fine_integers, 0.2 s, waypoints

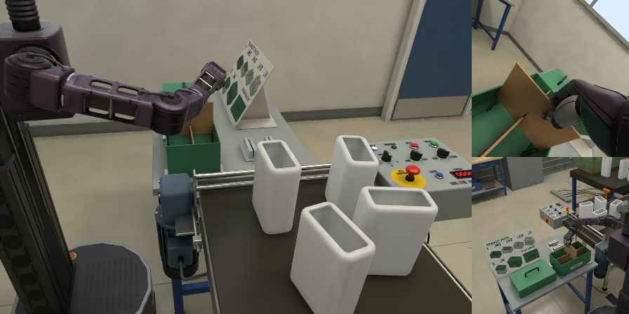R 477 107 97, -5 15 -99, -20 97 16, 0, tips 14 34 103, 18 45 106, 4 43 105, -10 39 101, -23 41 91. Base. Camera 325 -1007 621, 22 81 -54, 97 -24 3
47656,10653,9704,3100,-30804,-2376,0,1369,3359,10335,1809,4497,10601,394,4292,10509,-968,3948,10128,-2274,4061,9079,0,0,0

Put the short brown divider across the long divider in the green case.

47596,10655,8465,3106,-30805,-2374,0,1093,6060,8835,1514,2172,9354,400,3887,10369,-885,3487,9899,-2349,4129,9155,-20,-8,-6
